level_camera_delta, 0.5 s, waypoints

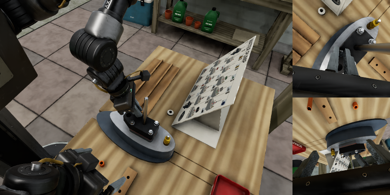R -85 477 157, 35 81 47, -80 0 60, 110. L 0 521 362, 44 90 0, 0 0 -100, 12. Base. Camera 1468, 4 77 63, 100 -5 0

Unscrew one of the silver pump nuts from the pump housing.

R499500501 L500497500500500499515 B500500500
